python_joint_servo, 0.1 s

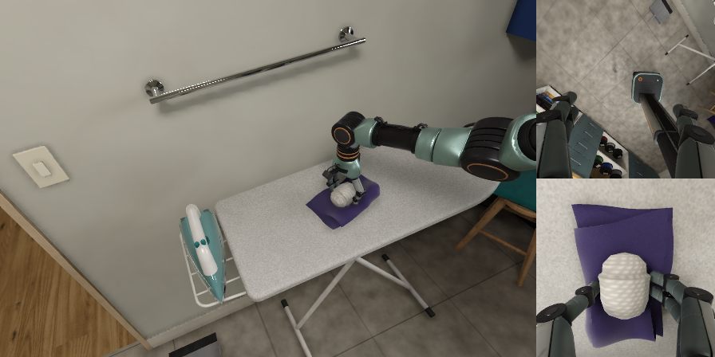R joints 19 34 57 32 -81 13, 477 -527 917, 0 0 -100, 86 -52 0, 66, tips 0 -43 146, 12 40 147, -12 41 147. L joints 13 121 139 -60 76 -48, 314 325 1340, 0 0 -100, 0 -100 0, 126, tips 0 75 145, 12 -74 147, -12 -74 147. Torso joints 919. Camera 352 158 1635, 36 -64 -68, -92 -39 -11
right.servo_j([0.339, 0.590, 0.986, 0.562, -1.410, 0.225])
right.gripper.move(0.066)
right.move_thumb(0.000, -0.043, 0.146)
right.move_index(0.012, 0.040, 0.147)
right.move_middle(-0.012, 0.041, 0.147)
left.servo_j([0.218, 2.107, 2.425, -1.042, 1.335, -0.840])
left.gripper.move(0.126)
left.move_thumb(0.000, 0.075, 0.145)
left.move_index(0.012, -0.074, 0.147)
left.move_middle(-0.012, -0.074, 0.147)
torso.move(0.919)

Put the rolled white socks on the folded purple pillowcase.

right.servo_j([0.325, 0.605, 1.031, 0.576, -1.438, 0.242])
right.gripper.move(0.088)
right.move_thumb(0.000, -0.054, 0.145)
right.move_index(0.012, 0.053, 0.146)
right.move_middle(-0.012, 0.052, 0.146)
left.servo_j([0.220, 2.105, 2.426, -1.043, 1.337, -0.839])
